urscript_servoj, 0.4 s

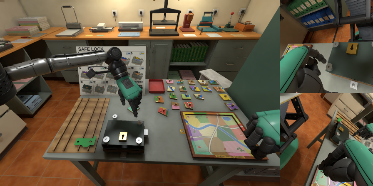R joints -3 63 27 132 111 -98 -50, 295 -262 1002, 0 0 -100, -3 100 0, 0, tips 15 50 122, 23 47 124, 5 40 119, -10 40 62, -21 39 56. L joints 100 35 -101 80 131 -83 -95, 471 96 930, 0 -1 -100, 69 72 0, 49, tips 15 -3 124, 15 -91 126, 6 -43 74, -10 -40 66, -21 -39 59. Torso joints 247. Base. Head 6 34. Camera 141 10 1308, 75 9 -65, 11 -99 -1
servoj([-0.0488, 1.0916, 0.4795, 2.3118, 1.9382, -1.7135, -0.8749]) # right
rq_move(255) # right
set_thumb([0.015, 0.050, 0.122]) # right
set_index([0.023, 0.047, 0.124]) # right
set_middle([0.005, 0.040, 0.119]) # right
set_ring([-0.010, 0.040, 0.062]) # right
set_little([-0.021, 0.039, 0.056]) # right
servoj([1.7381, 0.6152, -1.7572, 1.3915, 2.2912, -1.4460, -1.6665]) # left
rq_move(125) # left
set_thumb([0.015, -0.003, 0.124]) # left
set_index([0.015, -0.091, 0.126]) # left
set_middle([0.006, -0.043, 0.074]) # left
set_ring([-0.010, -0.040, 0.066]) # left
set_little([-0.021, -0.039, 0.059]) # left
set_torso([0.247])
set_base([0.000, 0.000, 0.0000])
set_head([0.1095, 0.5909])

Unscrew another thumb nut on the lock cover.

servoj([-0.0395, 1.0974, 0.4867, 2.3130, 1.9501, -1.7168, -0.8672]) # right
set_thumb([0.016, 0.052, 0.122]) # right
set_index([0.023, 0.047, 0.123]) # right
set_middle([0.006, 0.047, 0.123]) # right
servoj([1.7491, 0.4917, -1.7757, 1.2993, 2.2834, -1.6012, -1.8834]) # left
rq_move(117) # left
set_thumb([0.015, -0.001, 0.124]) # left
set_index([0.015, -0.092, 0.126]) # left
set_middle([0.006, -0.044, 0.074]) # left
set_ring([-0.010, -0.041, 0.066]) # left
set_little([-0.022, -0.040, 0.059]) # left
set_torso([0.244])
set_base([0.000, 0.000, -0.0001])
